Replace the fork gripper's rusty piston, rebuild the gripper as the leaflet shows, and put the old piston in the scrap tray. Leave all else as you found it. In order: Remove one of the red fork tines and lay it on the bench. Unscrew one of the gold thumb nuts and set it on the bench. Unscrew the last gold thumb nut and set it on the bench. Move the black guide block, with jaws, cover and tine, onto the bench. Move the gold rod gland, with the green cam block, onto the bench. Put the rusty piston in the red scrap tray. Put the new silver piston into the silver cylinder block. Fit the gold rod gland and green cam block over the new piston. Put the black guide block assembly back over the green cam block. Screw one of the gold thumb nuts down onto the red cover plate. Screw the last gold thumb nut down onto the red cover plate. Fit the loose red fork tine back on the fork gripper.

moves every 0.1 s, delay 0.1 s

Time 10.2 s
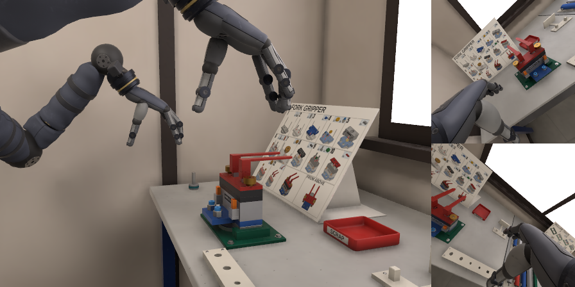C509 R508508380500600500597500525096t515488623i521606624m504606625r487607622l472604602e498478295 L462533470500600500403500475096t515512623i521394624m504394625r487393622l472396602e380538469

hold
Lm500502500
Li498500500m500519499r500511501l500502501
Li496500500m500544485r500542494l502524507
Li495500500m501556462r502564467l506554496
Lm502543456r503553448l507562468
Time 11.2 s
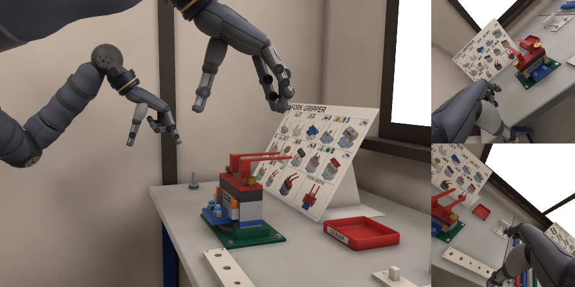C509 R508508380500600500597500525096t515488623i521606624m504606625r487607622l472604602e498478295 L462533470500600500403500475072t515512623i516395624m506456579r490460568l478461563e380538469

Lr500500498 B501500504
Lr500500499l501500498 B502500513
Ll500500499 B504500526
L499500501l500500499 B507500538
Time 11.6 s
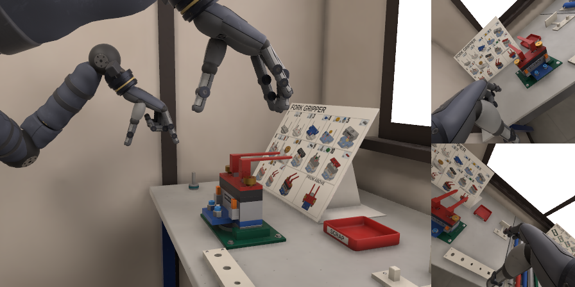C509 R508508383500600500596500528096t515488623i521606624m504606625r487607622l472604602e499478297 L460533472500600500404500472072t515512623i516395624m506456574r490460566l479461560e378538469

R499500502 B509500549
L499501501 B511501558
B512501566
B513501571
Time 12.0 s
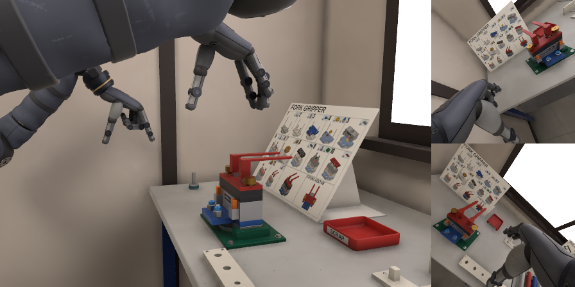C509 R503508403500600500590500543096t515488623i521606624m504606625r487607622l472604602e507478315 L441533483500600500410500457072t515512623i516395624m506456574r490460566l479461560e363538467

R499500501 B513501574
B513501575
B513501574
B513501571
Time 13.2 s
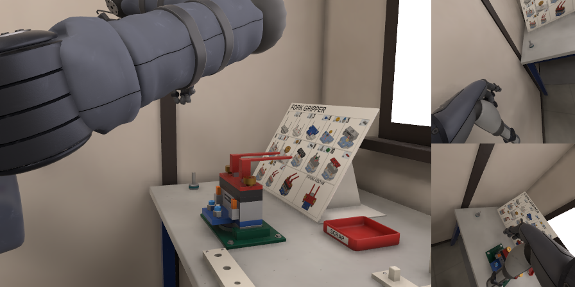C509 R469508454500600500560500580096t515488623i521606624m504606625r487607622l472604602e513478381 L377533496500600500440500420072t515512623i516395624m506456574r490460566l479461560e313538444

hold
hold
hold
hold
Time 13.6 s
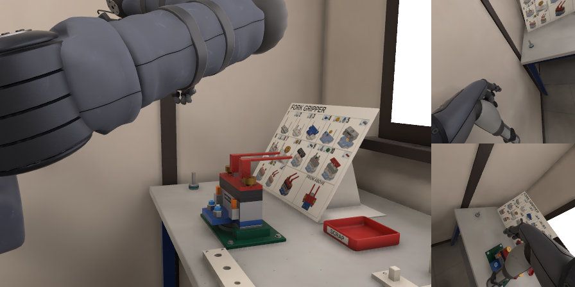C509 R470508454500600500560500580096t515488623i521606624m504606625r487607622l472604602e514478381 L378533496500600500440500420072t515512623i516395624m506456574r490460566l479461560e313538444

R499501499500500501500
R497502498499499503500
R495504498499498505500e503500497
R493505497498498507500e504498495
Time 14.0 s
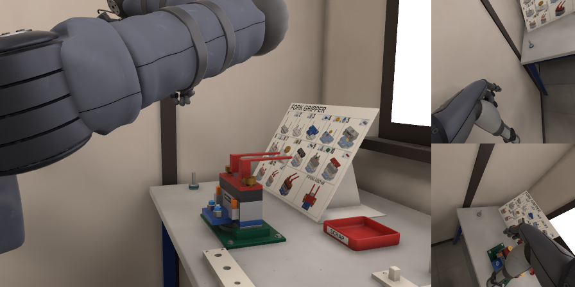C509 R469509453497600499559503580096t515488623i521606624m504606625r487607622l472604602e514479381 L378533496500600500440500420072t515512623i516395624m506456574r490460566l479461560e313538444

R491506495498498509500e505500495
R489506494497498512500e506501494
R486507492496498514500e507501493
R484506491496498516500e508502492
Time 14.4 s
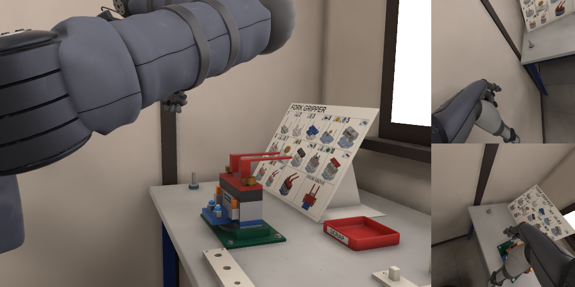C509 R464511451482598495555515582096t515488623i521606624m504606625r487607622l472604602e516479379 L378533496500600500440500420072t515512623i516395624m506456574r490460566l479461560e313538444

R481505489496498518500e509502491
R479503488496498521500e509502490
R478500487495499523500e510503489
R477496486494501525500e510503488
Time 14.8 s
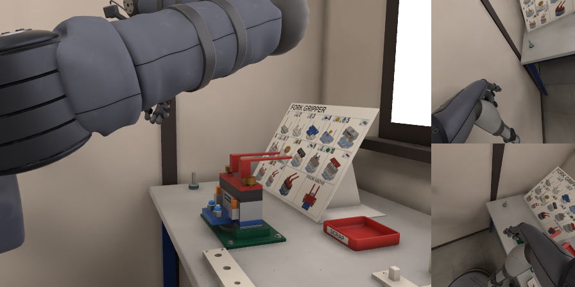C509 R454513446455588488546535582096t515488623i521606624m504606625r487607622l472604602e519479375 L378533496500600500440500420072t515512623i516395624m506456574r490460566l479461560e313538444

R476491485494502527500e511503487
R476485485493503529500e511503486
R478480486492505531500e511503485
R481475488491507533500e512504483
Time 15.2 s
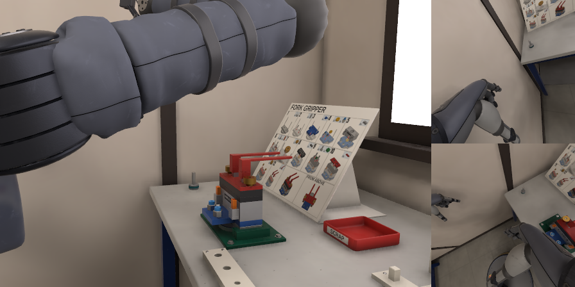C509 R443508440426565483531556577096t515488623i521606624m504606625r487607622l472604602e524480370 L378533496500600500440500420072t515512623i516395624m506456574r490460566l479461560e313538444

R485469491490509535500e512505483
R490463495489511536500e512506482
R497460498488513536500e511505481
R505458502487514537500e511505480
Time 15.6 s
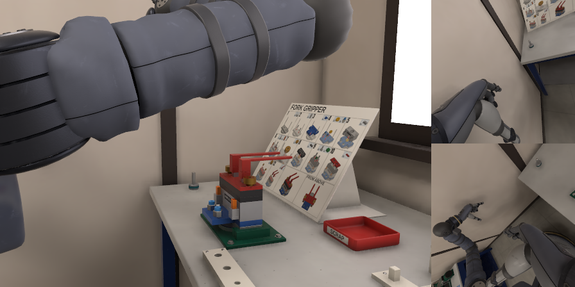C509 R435491436401511490502578562096t515488623i521606624m504606625r487607622l472604602e529482363 L378533496500600500440500420072t515512623i516395624m506456574r490460566l479461560e313538444

R513458506486516537500e511505479
R520461508485516536500e510506479
R526466508485516535500e509505478
R531471509484517534500e509505477
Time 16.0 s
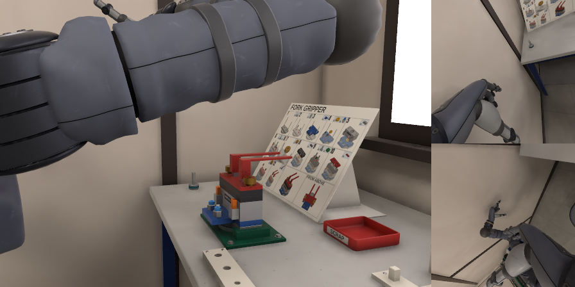C509 R442471440411458517470583547096t515488623i521606624m504606625r487607622l472604602e534484354 L378533496500600500440500420072t515512623i516395624m506456574r490460566l479461560e313538444

R535478509482517532500e508506478
R539487508481516531500e507506477
R542496508480517530500e506505476
R543505508479517528500e506505476
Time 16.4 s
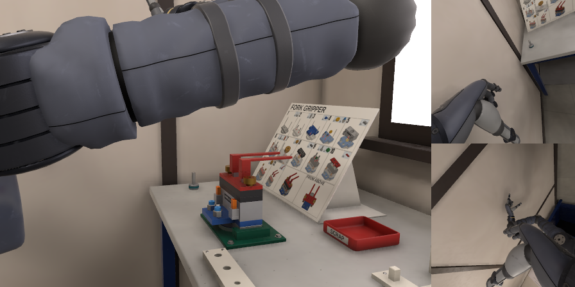C509 R457462445442434548445575537096t515488623i521606624m504606625r487607622l472604602e537486343 L378533496500600500440500420072t515512623i516395624m506456574r490460566l479461560e313538444

R543514506477517527500e505506477
R542522503475517527500
R542530502473517528500e503505478
R542538502469519530500e502506484
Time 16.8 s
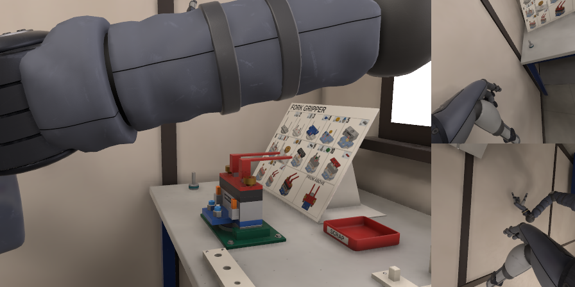C509 R480470449492445583423557530096t515488623i521606624m504606625r487607622l472604602e539488333 L378533496500600500440500420072t515512623i516395624m506456574r490460566l479461560e313538444

R541545502465520534500
R537543501466521537500
R532537501470523537500
R526532499474523534500
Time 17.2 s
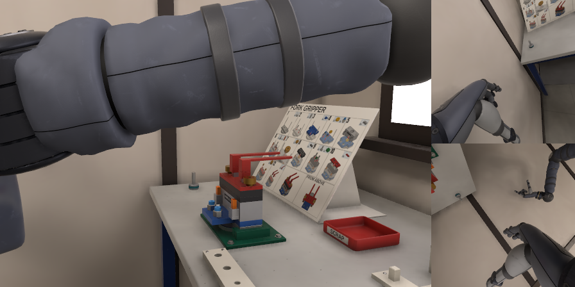C509 R499490450536500593410528534096t515488623i521606624m504606625r487607622l472604602e540490328 L378533496500600500440500420072t515512623i516395624m506456574r490460566l479461560e313538444

R521528496478522531500
R517525494481522529500e500505510
R513522491482521527500e500506510
R510520490484520524500e500504508
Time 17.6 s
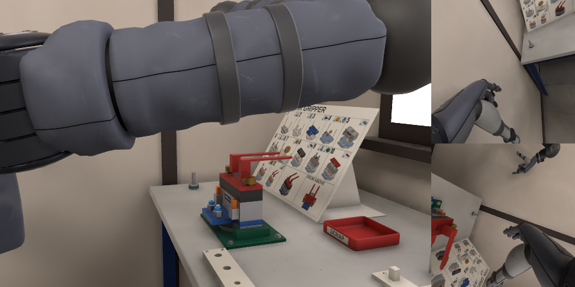C509 R508503448552544574417505555096t515488623i521606624m504606625r487607622l472604602e540492331 L378533496500600500440500420072t515512623i516395624m506456574r490460566l479461560e313538444

R508518489485520522500e500503507
R505515488486519520500e500503507
R503513488488518518500e500502505
R503511489489517515500e500500504
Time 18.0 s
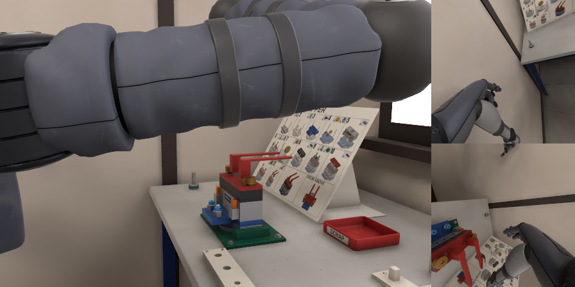C509 R511513441547578541440494580096t515488623i521606624m504606625r487607622l472604602e540494335 L378533496500600500440500420072t515512623i516395624m506456574r490460566l479461560e313538444

R502509490490515513500e500502505
R500507491492513511500e500502504
R500506492493511509500e500502503
R500505493494509507500e500502503
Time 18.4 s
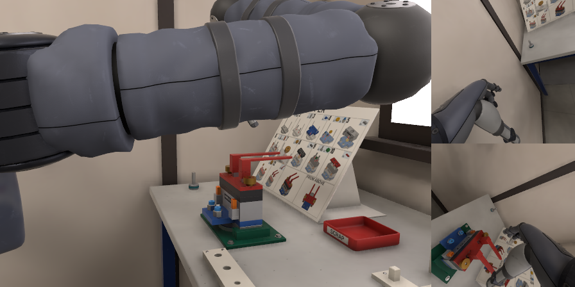C509 R512518436537591519460497592096t515488623i521606624m504606625r487607622l472604602e540494337 L378533496500600500440500420072t515512623i516395624m506456574r490460566l479461560e313538444

R500504494495507506500
R500502496497505504500
R500501497498503502500
hold
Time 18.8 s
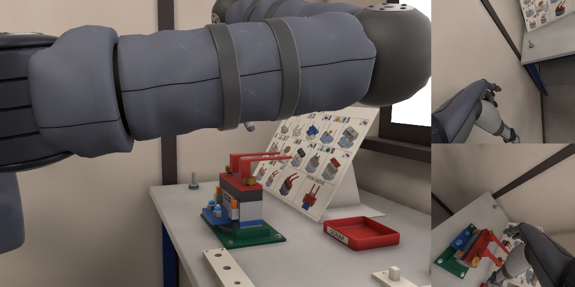C509 R511519433531594510470500595096t515488623i521606624m504606625r487607622l472604602e540495338 L378533496500600500440500420072t515512623i516395624m506456574r490460566l479461560e313538444

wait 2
Ri499500500m500496500
Ri498500500m500476497r500484501l500495502
Ri496500500m501449480r500456492l502471507
Ri495500500m502444456r502437465l506442492
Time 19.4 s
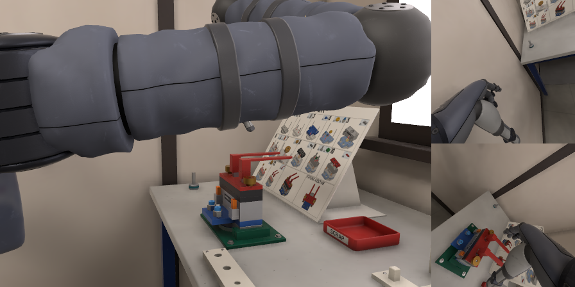C509 R511519433531595509470500595096t515488623i521606624m504604625r487606622l472604602e540495338 L378533496500600500440500420072t515512623i516395624m506456574r490460566l479461560e313538444

Rm502464456r503451448l507441464
Rm501487472r502477456l505465455
Rm501497491r501496479l501491468
Rm500499495l500501486
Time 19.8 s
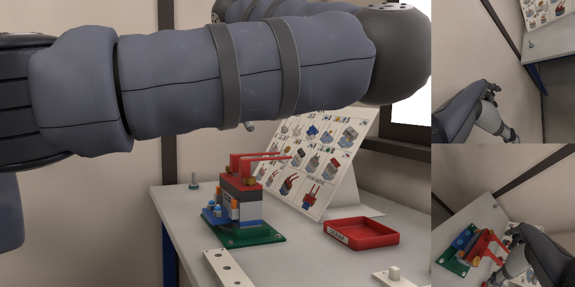C509 R511519433531595510470500595071t515488623i515604624m506545580r490540575l479538575e540495338 L378533496500600500440500420072t515512623i516395624m506456574r490460566l479461560e313538444

Rt500502501i500498501r500501496l501501494
R501505501t500505501i500495501r500501496
R501511503t500507501i500493501l500500498
R502520505t500514501i500487500
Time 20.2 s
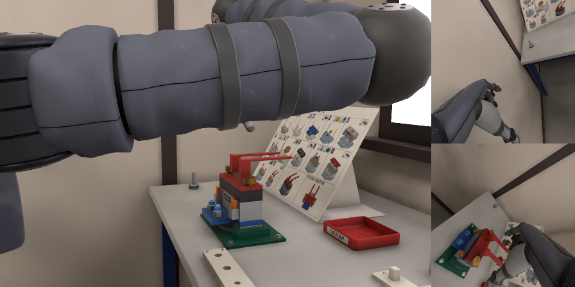C509 R512520433531594510470500595068t515489623i515601625m506544575r490540567l479539560e540495338 L378533496500600500440500420072t515512623i516395624m506456574r490460566l479461560e313538444

R503528507i500488500
R502527506i500489500
R501519504t500505499i500488500
R500509502t500509500i500488500
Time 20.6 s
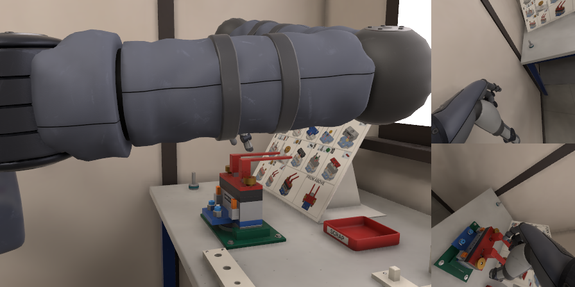C509 R513531436531595509470501595047t515503625i515587626m506544575r490540566l478539560e540500339 L378533496500600500440500420072t515512623i516395624m506456574r490460566l479461560e313538444

Rt500511500i500490500
Rt500510500
Rt500508500
Rt500501499i500495499
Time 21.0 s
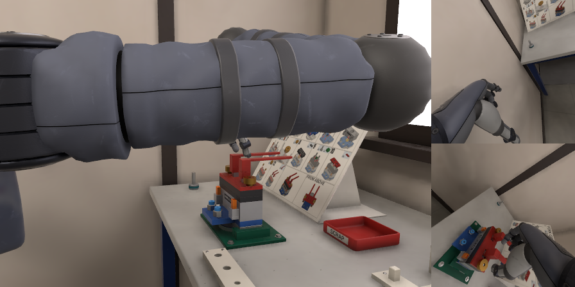C509 R513533437531595509470500595032t515512625i516575626m506544575r490540566l478539560e540501339 L378533496500600500440500420072t515512623i516395624m506456574r490460566l479461560e313538444

Rt501516497i502481495m500500498r500500498l501500498
Rt500503500i499500500m500500499r500499500l501500500
Rt501513498i501491498m500500499r500500499l500500499
R501500500t499496501i498510502m500500501r500500501l500500501
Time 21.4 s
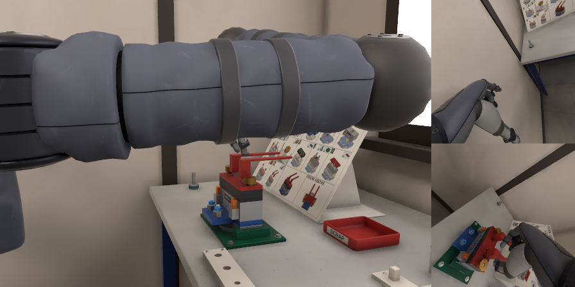C509 R513533437531595509470500595014t516525623i517563623m506543573r490540565l479539559e540501339 L378533496500600500440500420072t515512623i516395624m506456574r490460566l479461560e313538444

R502506500i499506501
R504513501t499498501i499503501
R505517501t500504500i500497500
R506517501501500501500
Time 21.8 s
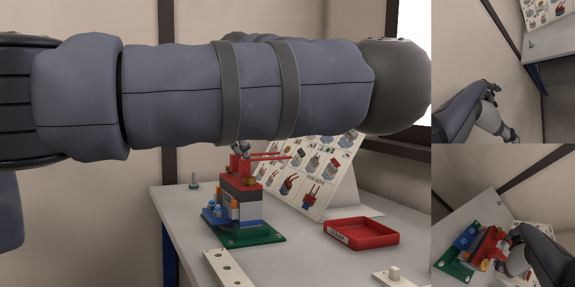C509 R513535437531594510470500595020t515522624i515571625m506543574r490540566l479539559e540502338 L378533496500600500440500420072t515512623i516395624m506456574r490460566l479461560e313538444

R504511500t500505500i500496500
Rt500504500i500497500
Ri500497500
Rt500503500i500496500
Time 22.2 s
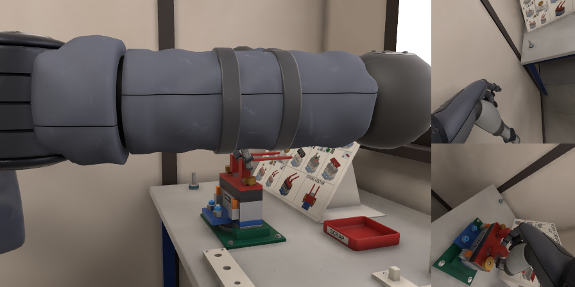C509 R515540437530595510470499595012t515528624i516566625m506543574r490540566l479539559e541505337 L378533496500600500440500420072t515512623i516395624m506456574r490460566l479461560e313538444

R500500500t500503500
Rt499503500i499501500
Rt499504500
Rt500508498i501490497m500500499r500500499l500500499
